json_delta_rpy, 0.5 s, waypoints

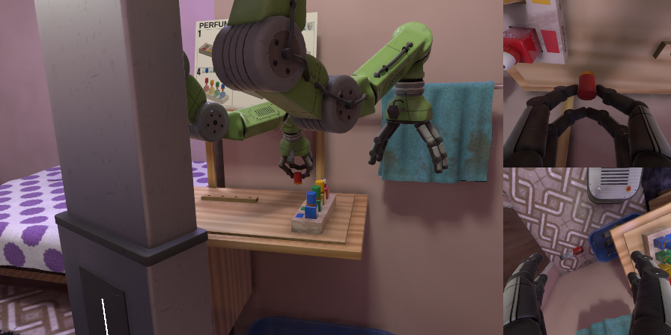R 459 -235 238, 2 0 -100, -1 100 0, 126, tips 18 -74 147, 18 74 147, -18 74 147, -18 -74 147. L 648 198 111, 45 20 -87, -41 91 0, 19, tips 19 17 145, 18 -18 146, -18 -6 141, -18 4 141. Base. Camera -461 -593 472, 72 65 -24, 66 -75 -4

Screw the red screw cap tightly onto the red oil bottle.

{"right": {"position": {"x": 0.1, "y": -0.3, "z": -0.1}, "thumb": {"thumb_x": 0.0, "thumb_y": 0.2, "thumb_z": 0.1}, "index": {"index_x": 0.0, "index_y": -0.1, "index_z": 0.1}, "middle": {"middle_x": 0.0, "middle_y": -0.1, "middle_z": 0.1}, "ring": {"ring_x": 0.0, "ring_y": 0.2, "ring_z": 0.1}}, "left": {"position": {"x": 0.3, "y": -90.3, "z": 47.8}, "rotation": {"roll": 0.1, "pitch": 0.6, "yaw": 0.5}, "grip": 0.03, "thumb": {"thumb_x": 0.0, "thumb_y": -26.2, "thumb_z": -13.8}, "index": {"index_x": 0.0, "index_y": 38.2, "index_z": -21.0}, "middle": {"middle_x": 0.0, "middle_y": 22.6, "middle_z": -13.5}, "ring": {"ring_x": 0.0, "ring_y": -22.2, "ring_z": -13.5}}, "base": {"forward": 0.1, "left": -0.1, "turn_left": 0.0}}
